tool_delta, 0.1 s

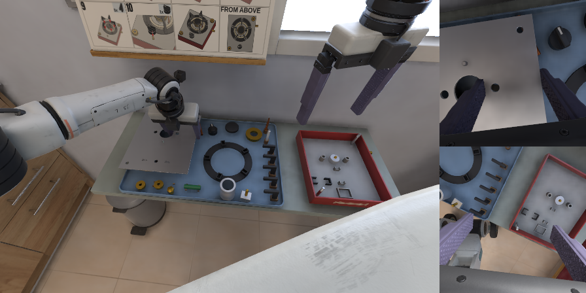R 235 278 309, 0 100 0, 97 0 23, 120. L -119 498 445, 3 95 31, 100 0 -10, 81. Base. Head -20 52. Camera 550, 0 79 62, 100 0 0

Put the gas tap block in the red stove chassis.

R502478513501500515469 L495488491501500500490 B500500500 E500500
